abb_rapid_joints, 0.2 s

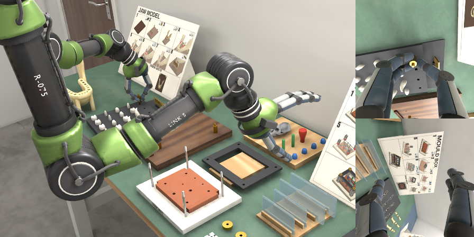R joints 12 -2 115 -3 -91 -5, 587 -334 261, 86 -18 -48, 49 -1 87, 126, tips 0 -75 146, 12 74 147, -12 74 147. L joints 28 23 56 36 -56 116, 598 439 52, 0 0 -100, 93 -36 0, 4, tips 0 11 145, 12 -10 147, -12 -10 147. Torso joints 827. Base. Camera -93 -938 809, 45 74 -49, 82 -57 -10
T_ROB_R: MoveAbsJ [12.2,-2.1,115.0,-3.2,-91.4,-4.6], vmax, fine, tool0;
T_ROB_R: g_MoveTo 126.1;
T_ROB_R: Set_thumb [0.0,-74.9,145.6];
T_ROB_R: Set_index [11.5,73.7,146.7];
T_ROB_R: Set_middle [-11.5,73.7,146.7];
T_ROB_L: MoveAbsJ [28.4,23.2,55.6,36.0,-56.1,116.0], vmax, fine, tool0;
T_ROB_L: g_MoveTo 3.9;
T_ROB_L: Set_thumb [0.0,11.0,145.4];
T_ROB_L: Set_index [11.5,-10.4,146.7];
T_ROB_L: Set_middle [-11.5,-9.6,146.7];
Set_torso [827.3];
Set_base [0.0,0.0,0.0];

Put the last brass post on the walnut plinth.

T_ROB_R: Set_thumb [0.0,-74.8,145.6];
T_ROB_R: Set_index [11.5,73.6,146.8];
T_ROB_R: Set_middle [-11.5,73.6,146.8];
T_ROB_L: MoveAbsJ [27.5,19.9,64.8,33.5,-60.2,121.0], vmax, fine, tool0;
T_ROB_L: g_MoveTo 0.0;
T_ROB_L: Set_thumb [0.0,6.9,143.9];
T_ROB_L: Set_index [11.5,-6.1,145.2];
T_ROB_L: Set_middle [-11.5,-7.1,145.5];
Set_base [-0.1,0.2,0.0];
